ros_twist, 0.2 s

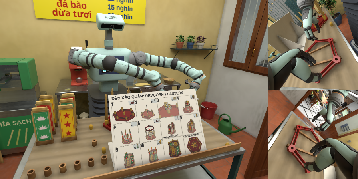R 413 273 79, 17 -12 -98, 57 82 0, 32, tips 13 17 105, 17 62 105, 3 62 106. L 436 427 81, 0 0 -100, -43 90 0, 32, tips 13 -17 104, 17 -62 105, 4 -62 105. Base. Camera 1193 -294 510, -87 38 -33, 39 92 3

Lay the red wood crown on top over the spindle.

right_twist: {linear: {x: 0.008, y: -0.003, z: -0.027}, angular: {x: 0.00, y: 0.00, z: 0.00}}
right_gripper: {position: 0.032}
right_thumb: {thumb_x: 0.000, thumb_y: 0.000, thumb_z: 0.000}
right_index: {index_x: 0.000, index_y: 0.000, index_z: 0.000}
right_middle: {middle_x: 0.000, middle_y: 0.000, middle_z: 0.000}
left_twist: {linear: {x: 0.003, y: 0.004, z: -0.023}, angular: {x: 0.00, y: 0.00, z: 0.00}}
left_gripper: {position: 0.031}
left_thumb: {thumb_x: 0.000, thumb_y: 0.000, thumb_z: 0.000}
left_index: {index_x: 0.000, index_y: 0.000, index_z: 0.000}
left_middle: {middle_x: 0.000, middle_y: 0.000, middle_z: 0.000}
cmd_vel: {linear: {x: 0.000, y: 0.000}, angular: {z: 0.00}}
